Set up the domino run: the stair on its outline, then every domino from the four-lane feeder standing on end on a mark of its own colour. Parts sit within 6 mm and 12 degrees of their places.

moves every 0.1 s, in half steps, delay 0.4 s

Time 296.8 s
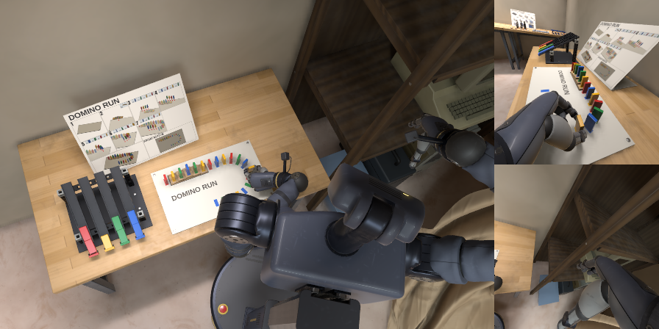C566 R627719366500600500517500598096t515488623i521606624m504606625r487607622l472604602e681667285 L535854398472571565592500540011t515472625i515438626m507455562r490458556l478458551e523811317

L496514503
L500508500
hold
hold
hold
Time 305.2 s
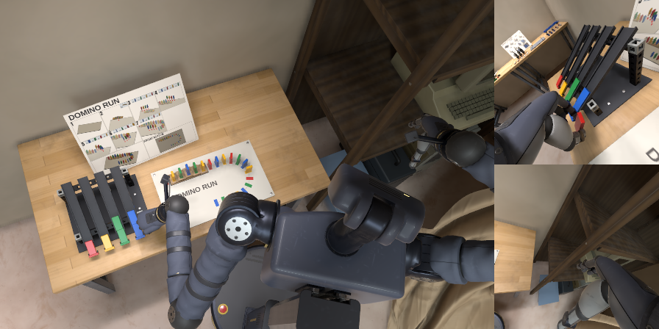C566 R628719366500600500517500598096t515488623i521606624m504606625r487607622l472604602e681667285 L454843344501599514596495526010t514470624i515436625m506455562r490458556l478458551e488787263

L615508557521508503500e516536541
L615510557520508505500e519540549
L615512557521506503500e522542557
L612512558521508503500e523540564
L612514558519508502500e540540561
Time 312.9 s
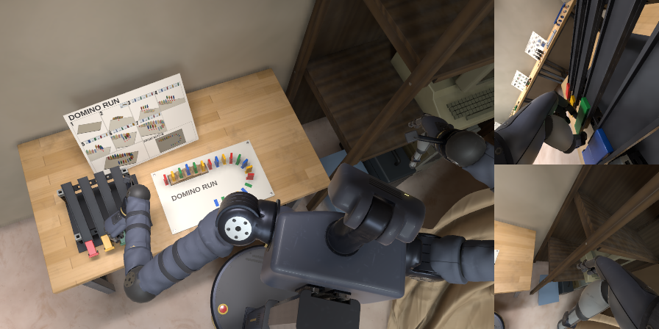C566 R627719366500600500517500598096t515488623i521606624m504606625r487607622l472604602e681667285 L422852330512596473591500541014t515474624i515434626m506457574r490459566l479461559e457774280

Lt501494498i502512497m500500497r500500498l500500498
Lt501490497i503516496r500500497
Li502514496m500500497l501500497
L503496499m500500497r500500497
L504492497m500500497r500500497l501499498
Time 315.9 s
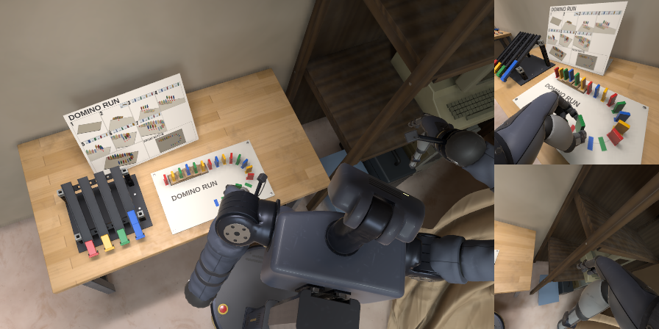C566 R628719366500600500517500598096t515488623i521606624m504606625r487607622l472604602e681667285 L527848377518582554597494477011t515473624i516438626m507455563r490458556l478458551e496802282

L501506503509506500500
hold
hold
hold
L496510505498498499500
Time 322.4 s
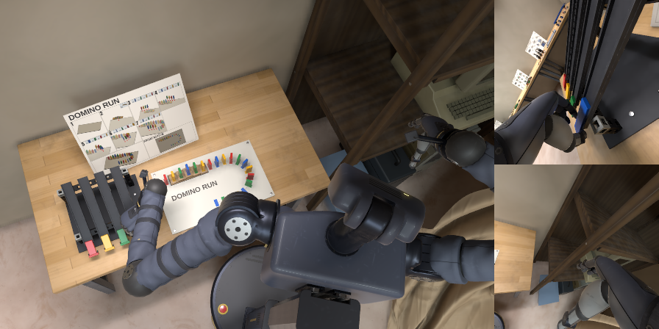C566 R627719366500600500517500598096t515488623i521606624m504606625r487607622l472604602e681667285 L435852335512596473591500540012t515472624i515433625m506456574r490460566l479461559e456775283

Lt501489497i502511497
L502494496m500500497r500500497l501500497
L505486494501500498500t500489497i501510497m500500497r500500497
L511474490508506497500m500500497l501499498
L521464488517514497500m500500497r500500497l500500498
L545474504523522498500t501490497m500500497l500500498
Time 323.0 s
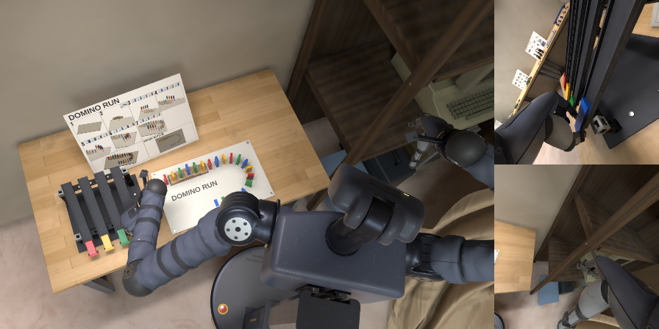C566 R627719366500600500517500598096t515488623i521606624m504606625r487607622l472604602e681667285 L435852335512596473592500540010t515470624i516435625m506456571r490460563l479461557e456774283

L568490526526526497500m500500497r500499497l500500498e515488465
L583508544527526495500e513504482
L591520555529526494500m500499497r500499498l500499498e519518493
L594524558529528494500e521526497
L595522557529528494500r500499498e523530502
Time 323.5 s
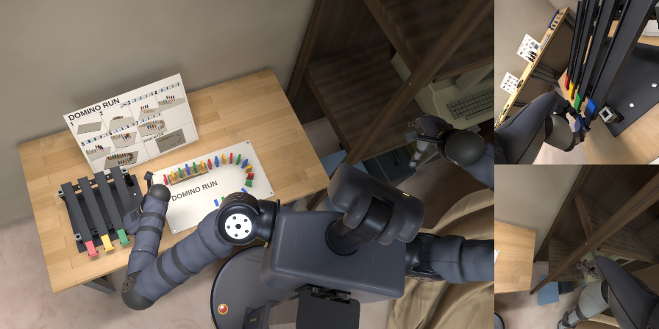C566 R627719366500600500517500598096t515488623i521606624m504606625r487607622l472604602e681667285 L440845334511598483595494531009t515470624i515436625m506456567r490460560l479460554e458770274

L597518553529526494500e524530500
L599514552529526494500l500499499e526530501
L600510550529528494500e529530500
L602504547529528494500e531530499
L604500543529526494500e532528498
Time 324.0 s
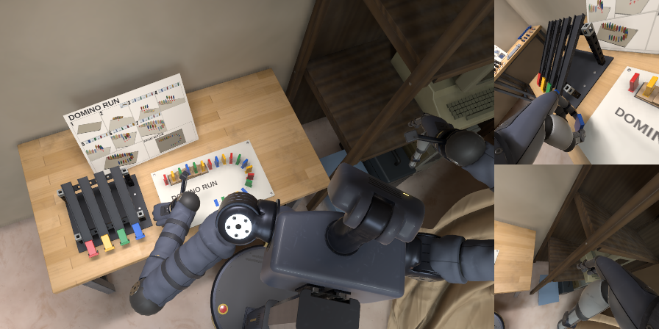C566 R627719366500600500517500598096t515488623i521606624m504606625r487607622l472604602e681667285 L467850351515599508599485500010t515470624i515436625m506455563r490458557l478459552e464776272

L604494538529526494500e534528499
L605492535529528494500e534526499
L604492532529528494500e533524500
L598494531529526494500e532522502
L587500531529526494500e527520504
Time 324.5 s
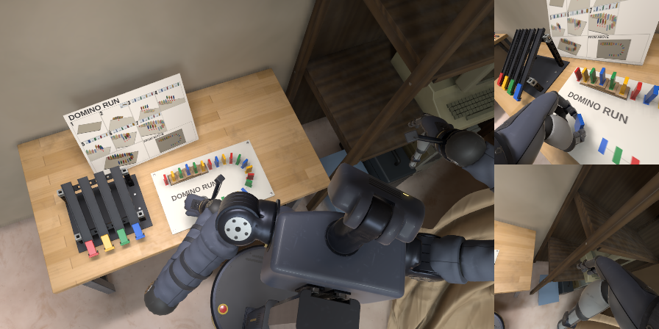C566 R627719366500600500517500598096t515488623i521606624m504606625r487607622l472604602e681667285 L496851364524592529594484471010t515470624i515436625m506455563r490458556l478458551e473785273

L568512528529526494500
L546522524529526496500
L527522517524524496500
L513520511520520496500
L502512505512512497500
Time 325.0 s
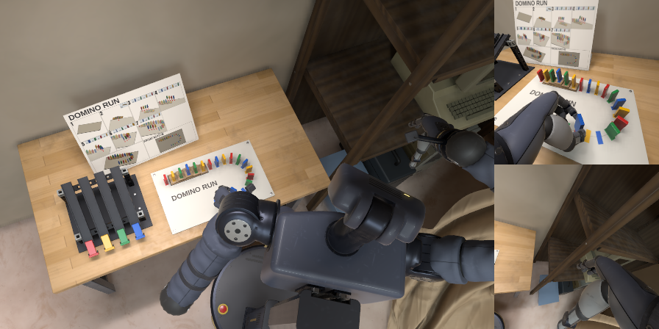C566 R628719366500600500517500598096t515488623i521606624m504606625r487607622l472604602e681667285 L523850374538581545583492445010t515470624i515436625m506455563r490458556l478458551e481791274

L500504500
hold
hold
hold
hold
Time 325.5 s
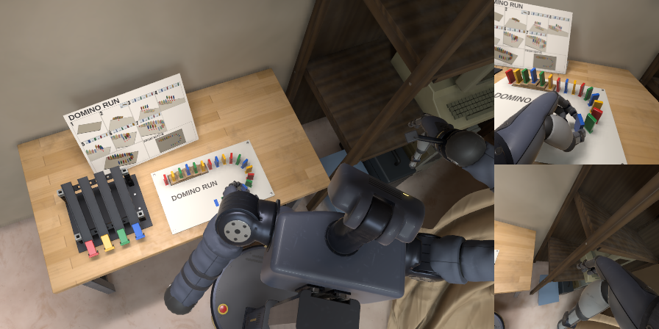C566 R627719366500600500517500598096t515488623i521606624m504606625r487607622l472604602e681667285 L529854378549571551572501431010t515470624i515436625m506455563r490458556l478458551e482792274

L497500501
hold
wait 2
L503512504500496500500
L506522505
L506520505498498499500
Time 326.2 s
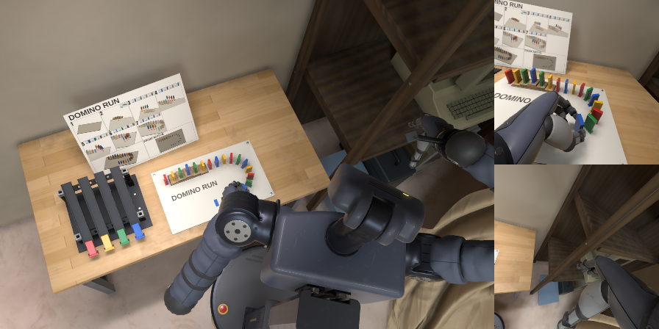C566 R627719366500600500517500598096t515488623i521606624m504606625r487607622l472604602e681667285 L529854378549571551572500431010t515470624i515436625m506455563r490458556l478458551e482792274

L504514502e504506506
L500508500e500502504
Le499500502
hold
hold
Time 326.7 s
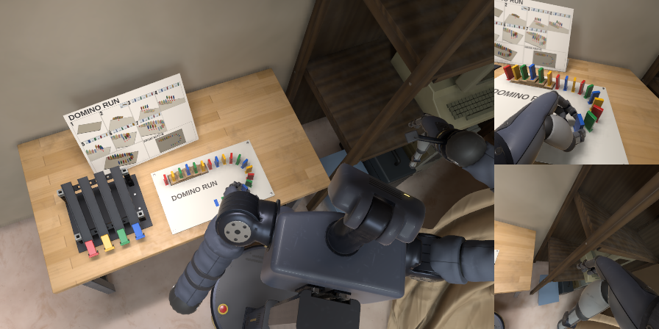C566 R628719366500600500517500598096t515488623i521606624m504606625r487607622l472604602e681667285 L530858379548571552573500432010t515470624i515436625m506455563r490458556l478458551e485794274

Lt501492498i501507498r500499500
Lt500497500i500503500
Lt500501500i500499500r500501500
Lt500502500i500498500r500501500
Lt500503500i500497500
Lt500504500i500496500
L500500500t500506500i500495500m500501505r500500503l500502504
Li500495500m500502507r500501503l500501503
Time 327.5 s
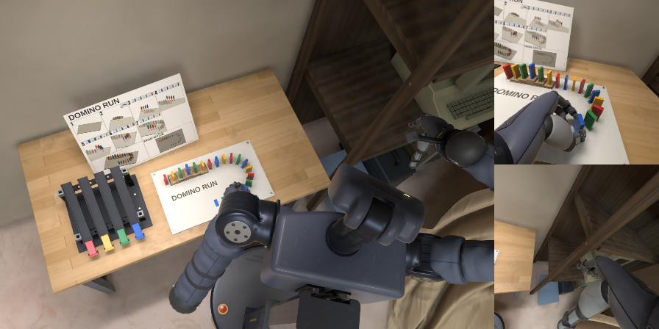C566 R628719366500600500517500598096t515488623i521606624m504606625r487607622l472604602e681667285 L530858378548571552573500432012t515472624i515434625m506455563r490458556l478458551e485794275

Lt500504500m500502507r500501507l501502506
Lm500500506
L500498500m500499504l500500503
L495492496m500500502r500500502l500500502
L490486489m500499502r500500502l500500502
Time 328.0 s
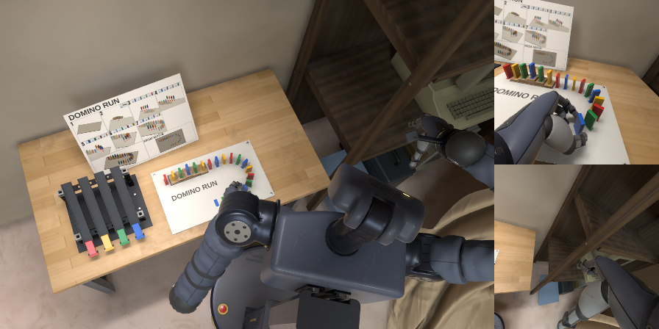C566 R628719366500600500517500598096t515488623i521606624m504606625r487607622l472604602e681667285 L530858378548571552573500432021t515478624i515428625m506457568r491459559l478460554e485794275

L479476479
L466466473500498500500e467464477
L448462469493492501500e453454478
L427462467485484504500e446448483
L406468464476478504500e438442490
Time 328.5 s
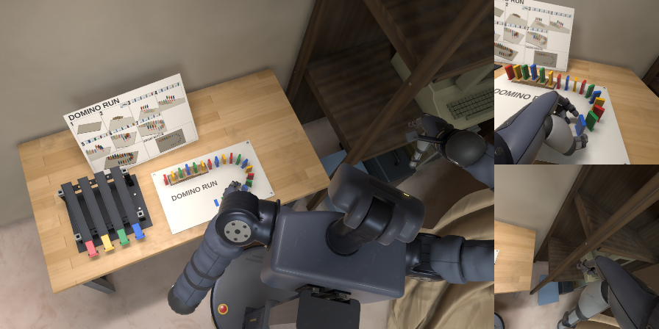C566 R628719366500600500517500598096t515488623i521606624m504606625r487607622l472604602e681667285 L529857377548571552574500432023t515479624i515427625m506457573r491460565l478461559e484792273

L393474464471472504500e435438498
L387478463469470505500e436438505
L385482463466470506500e439436511
L385484463466470506500e445436513
L384484460466470506500e451434514
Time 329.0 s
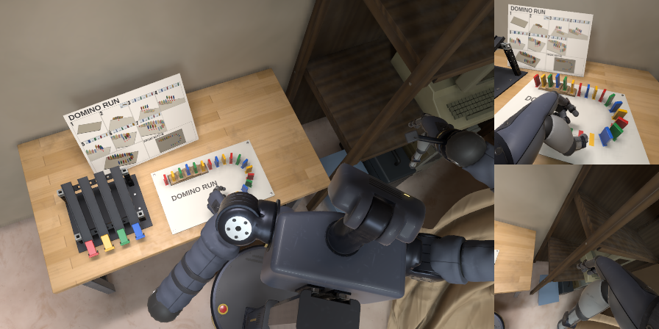C566 R628719366500600500517500598096t515488623i521606624m504606625r487607622l472604602e682667285 L508847368540579547582493443023t515480624i515427625m506456574r491459565l479461559e467776269

L385486458466470506500e471448500
L384486455468470507500e512480470
L385486454468468507500e535508459
L387486448468468507500e543526465
L387488448468470507500e546544478
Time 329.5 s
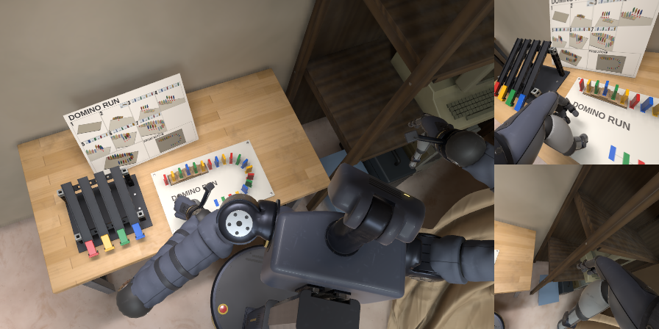C566 R627719366500600500517500598096t515488623i521606624m504606625r487607622l472604602e681667285 L477842356525592530594484472023t515480624i515427625m506456574r491459565l479461559e454759270

L388490446466470506500e546558491
L390492443466470506500e543568507
L391496441466470506500e533568523
L394502438466470506500e501542536
L398510440468470507500e471512542
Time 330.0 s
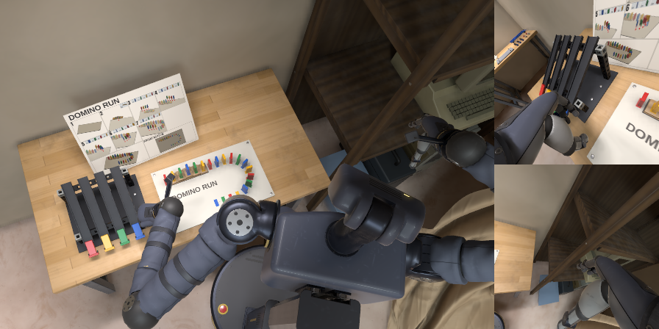C566 R628719366500600500517500598096t515488623i521606624m504606625r487607622l472604602e681667285 L449839344515598509599485501023t515480624i515427625m506456574r491459565l479461559e462763263

L412528453472474507500
L432546472477480507500
L459552489487490505500
L481548502
L495536506499500502500
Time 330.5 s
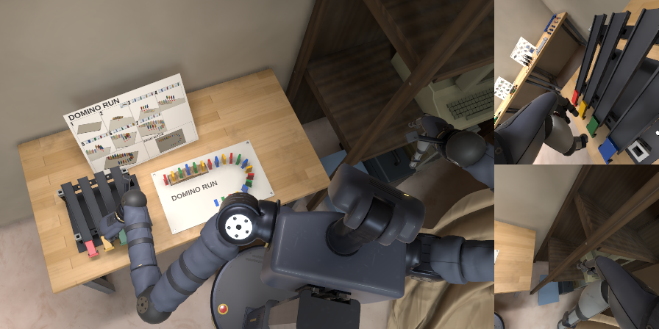C566 R628719366500600500517500598096t515488623i521606624m504606625r487607622l472604602e682667285 L417839326513597480594495534023t515480624i515427625m506456574r491459565l479461559e464775271

L497522505
hold
hold
L500500500
hold
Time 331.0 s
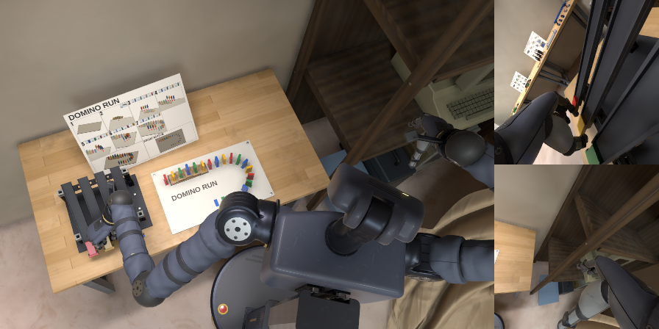C566 R627719366500600500517500598096t515488623i521606624m504606625r487607622l472604602e681667285 L410851324513596473591499541023t515480624i515427625m506456574r491459565l479461559e462779279

hold
hold
hold
L503500499
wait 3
Lt500496500i500504500
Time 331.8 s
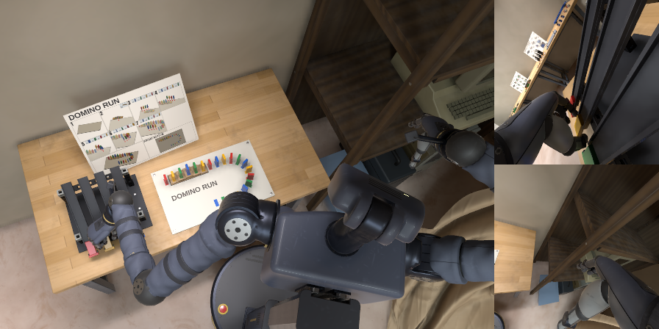C566 R627719366500600500517500598096t515488623i521606624m504606625r487607622l472604602e681667285 L409852324512596473591500541023t515480624i515427625m506456574r491459565l479461559e462780279

hold
Li500504500
Lt500497500i500504500
Lt500497500i500504500
Lt500497500i500504500
Lt500497500i500505500
Lt500497500i500505500
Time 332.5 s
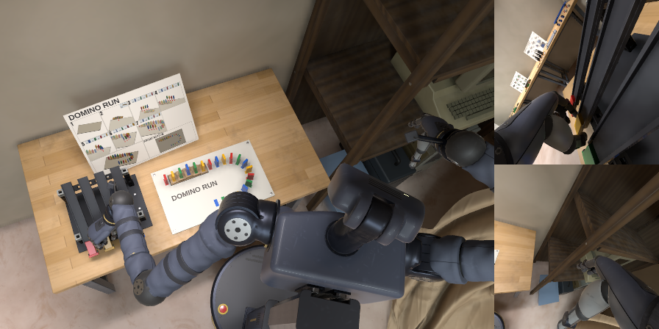C566 R627719366500600500517500598096t515488623i521606624m504606625r487607622l472604602e681667285 L410852324512596473591500541018t515476624i515430625m506456574r491459565l479461559e462780278

Lt500497500i499500500
Lt500499500i500503499
Lt500495499i501507498m500500499l500500499
Lt501491498i502511497m500500497r500500497l501500497
L501496498t501490497i502512496
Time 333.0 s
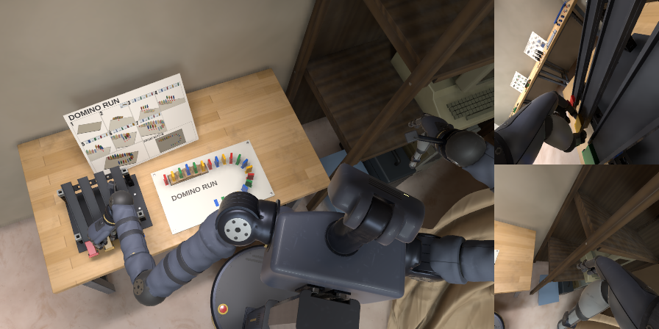C566 R627719366500600500517500598096t515488623i521606624m504606625r487607622l472604602e681667285 L410852324512596473591500541012t515472624i515435626m506456574r491459565l479461559e462780278

L502490496t501489497i502512497m500500497
L506480492503504499500m500500497r499500497l500500498
L516468485511512496500i501511497m500500497l500500498e509472453
L535460488517522493500m500500497r500500497l500499498e533478436
L557460501522528491500m500500497r500499497l501499498e569508435
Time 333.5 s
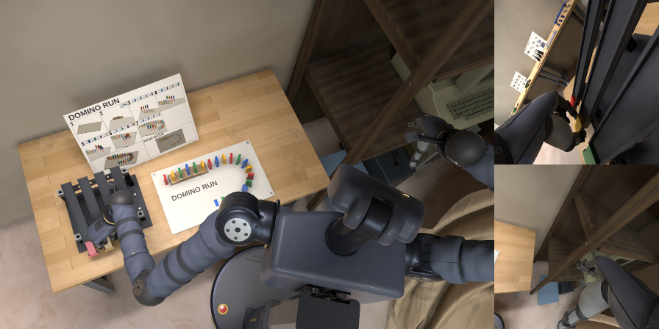C566 R627719366500600500517500598096t515488623i521606624m504606625r487607622l472604602e681667285 L410851324512596473591500541010t516471624i516437625m506456571r491460563l479461556e463779278

L581468517527532491500e579516442
L599482534527532491500m500500497r500499497l500499498e563498448
L610494548527532491500e548492459
L612502554525534490500m500500497r500499498l500499498e544496468
L611506555526534488500e543502474
